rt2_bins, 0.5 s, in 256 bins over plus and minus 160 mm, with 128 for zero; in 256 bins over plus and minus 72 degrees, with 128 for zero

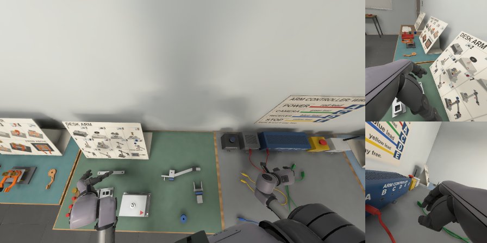R 81 -600 866, 14 -54 -83, -30 -82 49, 20, tips 15 30 124, 22 64 126, 5 64 125, -11 40 66, -27 38 59. L 368 370 993, 54 -29 -79, -29 -95 15, 96, tips 15 12 123, 26 -105 124, 5 -106 125, -16 -106 122, -40 -102 103. Base. Head -18 65. Camera 218 -19 1656, 40 -13 -91, -31 -95 0

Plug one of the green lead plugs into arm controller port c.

0 110 100 129 124 133 126 201 128 128 128 128 128 128 128 128 128 128 128 128 128 128 128 128 128 128 128 128 128 0 128 128 128 128 128 128 128 128 128 128 128 128 128 128 128 128 128 128 128 128
